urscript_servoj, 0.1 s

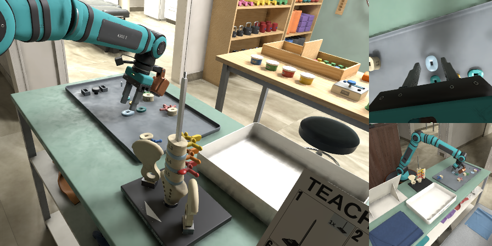R joints -24 26 83 8 92 20, 739 331 807, -39 -2 -92, -4 100 -1, 52. Camera 337 -446 1268, 56 65 -52, 79 -60 10
servoj([-0.4132, 0.4509, 1.4560, 0.1389, 1.6101, 0.3546])
rq_move(134)

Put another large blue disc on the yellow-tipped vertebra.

servoj([-0.4098, 0.4610, 1.4769, 0.1417, 1.5785, 0.3586])
